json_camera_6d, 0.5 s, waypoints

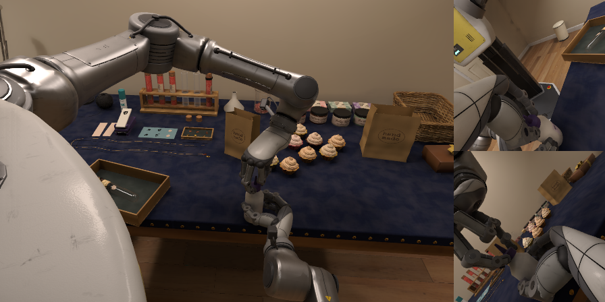R 69 126 861, -63 -36 69, 78 -33 54, 37, tips 14 23 134, 25 76 135, 7 77 135, -11 77 131. L 66 82 829, -6 87 50, 68 -33 66, 18, tips 15 -28 134, 26 -61 135, 7 -63 135, -11 -46 60. Camera 631, 2 -84 -55
{"right": {"position": [0.069, 0.126, 0.861], "rotation": [-0.034, -0.872, -0.488, 0.775, -0.331, 0.538], "gripper": 0.037, "thumb": [0.014, 0.023, 0.134], "index": [0.025, 0.076, 0.135], "middle": [0.007, 0.077, 0.135], "ring": [-0.011, 0.077, 0.131]}, "left": {"position": [0.066, 0.082, 0.829], "rotation": [-0.733, -0.373, 0.569, 0.678, -0.333, 0.656], "gripper": 0.018, "thumb": [0.015, -0.028, 0.134], "index": [0.026, -0.061, 0.135], "middle": [0.007, -0.063, 0.135], "ring": [-0.011, -0.046, 0.060]}}

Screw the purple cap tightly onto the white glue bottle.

{"right": {"position": [0.069, 0.125, 0.861], "rotation": [-0.034, -0.872, -0.489, 0.774, -0.332, 0.539], "gripper": 0.022, "thumb": [0.014, 0.054, 0.125], "index": [0.024, 0.059, 0.131], "middle": [0.006, 0.068, 0.133], "ring": [-0.010, 0.072, 0.130]}, "left": {"position": [0.066, 0.081, 0.829], "rotation": [-0.723, -0.380, 0.576, 0.688, -0.326, 0.648], "gripper": 0.003, "thumb": [0.008, -0.047, 0.129], "index": [0.024, -0.051, 0.132], "middle": [0.007, -0.056, 0.132], "ring": [-0.011, -0.046, 0.060]}}
